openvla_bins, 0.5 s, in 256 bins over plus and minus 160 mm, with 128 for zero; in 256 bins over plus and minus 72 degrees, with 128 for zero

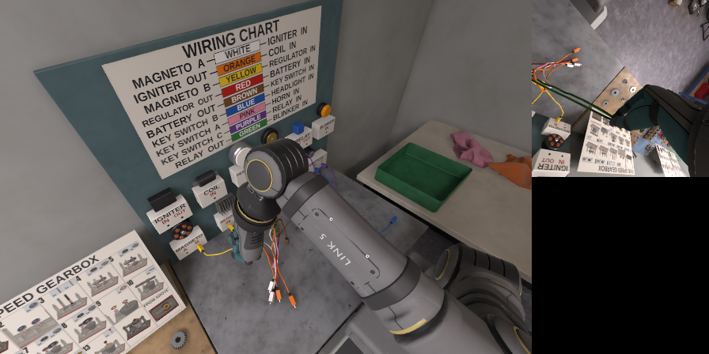R -63 120 454, -56 16 81, 19 98 -6, 0, tips 13 35 105, 14 42 105, 5 38 53. Base. Camera 800, -8 -72 -69

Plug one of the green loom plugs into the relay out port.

128 128 128 128 128 128 0 128 128 128 128 128 128 128 128 128 128 128 128
